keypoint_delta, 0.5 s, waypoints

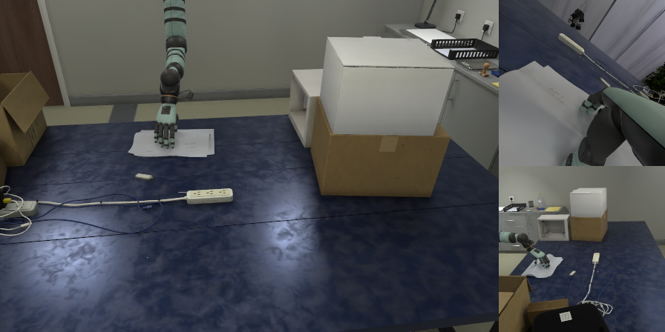R -290 770 1366, 0 100 -1, -4 -1 -100, 86, tips 15 -3 125, 25 96 126, 5 100 125, -15 98 122, -38 95 107. Base. Camera 1019, 1 55 84, 100 -2 0

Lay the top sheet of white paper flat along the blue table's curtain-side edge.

R500502504500500478502501524t501512501i500494501m500496500r500494500l501497501 B500500500
